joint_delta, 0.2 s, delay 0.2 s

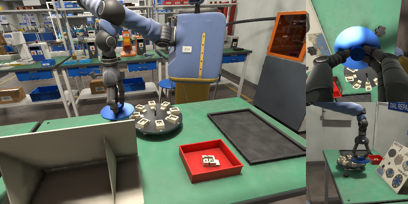R joints 124 38 -125 98 -74 23 -48, 805 -302 148, 0 0 -100, -98 -21 0, 30, tips 0 -28 176, 15 24 177, -15 24 177. Torso joints 553. Camera 1352 16 473, -86 -24 -46, -25 97 -4

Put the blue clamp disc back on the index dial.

R505488527558503497533486t500525491i500480493m500480493
